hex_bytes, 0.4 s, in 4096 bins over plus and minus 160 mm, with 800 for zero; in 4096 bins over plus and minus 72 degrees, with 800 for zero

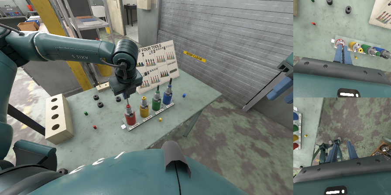R 391 214 209, 0 100 0, 95 -1 -32, 31. L -89 317 319, -17 96 24, 83 0 56, 4. Base. Head 12 46. Camera 1317, 0 72 70, 100 0 0

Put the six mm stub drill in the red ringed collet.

800800800800800800B887EA80684D800800800FF5800800800800800
